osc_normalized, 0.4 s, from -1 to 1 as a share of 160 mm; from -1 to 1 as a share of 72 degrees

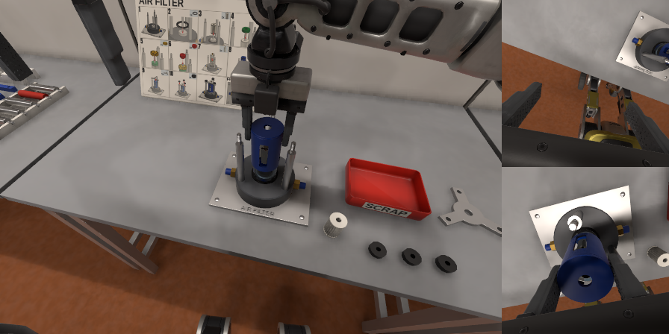R 415 2 161, 0 0 -100, -15 -99 0, 59. L 331 229 314, 0 0 -100, 0 -100 0, 110. Base. Head 5 50. Camera 117 7 424, 64 6 -77, 9 -100 0

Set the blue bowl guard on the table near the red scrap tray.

[0.000, 0.000, 0.044, 0.000, 0.000, 0.000, 0.01, 0.000, 0.000, 0.000, 0.000, 0.000, 0.000, -1.00, 0.000, 0.000, 0.000, 0.000, 0.000]
